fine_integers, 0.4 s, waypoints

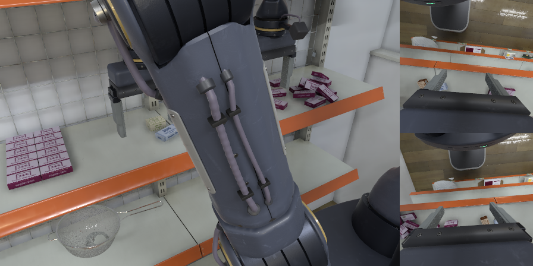R 370 -37 1130, 0 0 -100, 0 100 0, 110. L 379 239 1119, 4 1 -100, -3 100 1, 93. Camera -144 422 1422, 74 -42 -52, -50 -86 -2
36977,-3748,112986,-7,-31403,17,11000,37898,23912,111943,-413,31042,94,9312

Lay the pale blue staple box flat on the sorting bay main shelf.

33649,-12204,112996,-13,-31403,2,11000,42687,18442,108326,-2554,28607,643,7600
